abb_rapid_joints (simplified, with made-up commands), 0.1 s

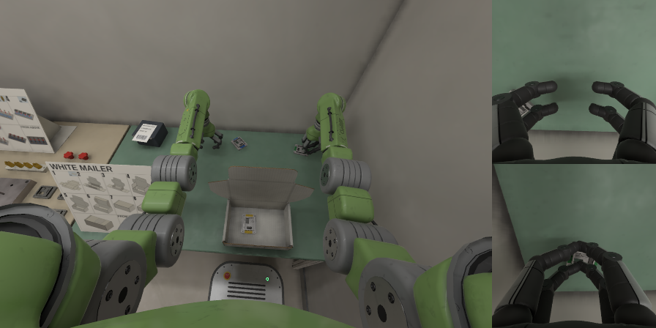R joints 6 35 37 21 38 -114 -59, 659 -260 925, 1 0 -100, -1 100 0, 0, tips 19 1 143, 18 9 148, -18 10 149, -18 3 142. L joints 3 31 40 25 39 -117 -52, 649 223 922, 0 0 -100, -1 100 0, 46, tips 19 31 130, 18 -31 130, -18 -31 130, -18 31 130. Torso joints 762. Base. Head 4 56. Camera 110 6 1596, 55 4 -83, 7 -100 0
T_ROB_R: MoveAbsJ [6.3,35.1,37.4,21.4,38.0,-114.3,-59.0], v10, fine, tool0;
T_ROB_R: g_MoveTo 0.0;
T_ROB_R: Set_thumb [19.0,1.3,142.7];
T_ROB_R: Set_index [18.4,9.1,147.8];
T_ROB_R: Set_middle [-18.4,10.4,148.6];
T_ROB_R: Set_ring [-18.4,2.6,142.3];
T_ROB_L: MoveAbsJ [2.5,30.9,40.1,24.7,39.5,-117.3,-52.4], v10, fine, tool0;
T_ROB_L: g_MoveTo 46.0;
T_ROB_L: Set_thumb [19.0,31.4,130.3];
T_ROB_L: Set_index [18.4,-30.5,130.2];
T_ROB_L: Set_middle [-18.4,-31.2,130.4];
T_ROB_L: Set_ring [-18.4,30.9,130.4];
Set_torso [761.9];
Set_base [0.0,0.0,0.0];
Set_head [4.0,56.1];

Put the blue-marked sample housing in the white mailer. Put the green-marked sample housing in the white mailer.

T_ROB_R: MoveAbsJ [6.3,34.2,38.4,21.7,38.3,-114.8,-58.7], v200, fine, tool0;
T_ROB_R: Set_thumb [18.9,18.7,131.7];
T_ROB_R: Set_index [18.4,-31.1,120.0];
T_ROB_R: Set_middle [-18.4,-31.3,119.9];
T_ROB_R: Set_ring [-18.4,29.1,123.7];
T_ROB_L: MoveAbsJ [2.6,30.0,41.0,25.1,39.8,-117.8,-52.2], v200, fine, tool0;
T_ROB_L: g_MoveTo 45.5;
T_ROB_L: Set_thumb [19.0,30.7,129.5];
T_ROB_L: Set_index [18.4,-30.0,130.2];
T_ROB_L: Set_middle [-18.4,-31.4,130.4];
T_ROB_L: Set_ring [-18.4,31.1,130.4];
Set_base [30.3,-0.3,0.0];
Set_head [3.9,56.1];
